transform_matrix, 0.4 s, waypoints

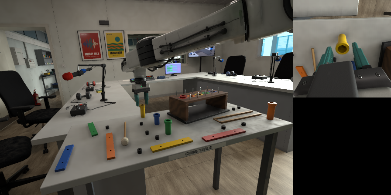R 974 -48 93, 0 0 -100, -22 -98 0, 50. Base. Camera 297 429 340, 77 -59 -25, -62 -78 -6
matrix: 0.977 -0.215 0.000 0.974 -0.215 -0.977 -0.003 -0.048 0.000 0.003 -1.000 0.093; gripper: 0.050
base: 0.000 0.000 0.000

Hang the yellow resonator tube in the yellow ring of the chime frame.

matrix: 0.976 -0.216 -0.002 0.974 -0.216 -0.976 -0.003 -0.048 -0.001 0.004 -1.000 0.082; gripper: 0.007
